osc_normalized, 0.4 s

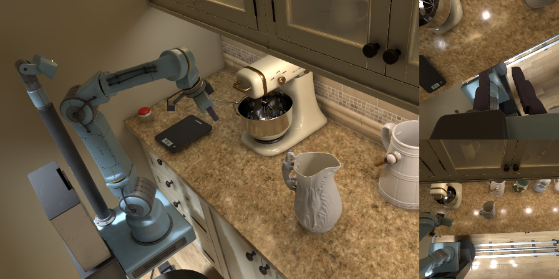R 337 -172 365, 29 -12 -95, -29 -96 3, 32. Base. Camera -129 -1070 1036, 35 71 -61, 80 -56 -20

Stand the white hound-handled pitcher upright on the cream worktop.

[0.058, -0.469, -0.037, -0.037, -0.163, -0.149, 0.11, 0.000, 0.000, 0.000]
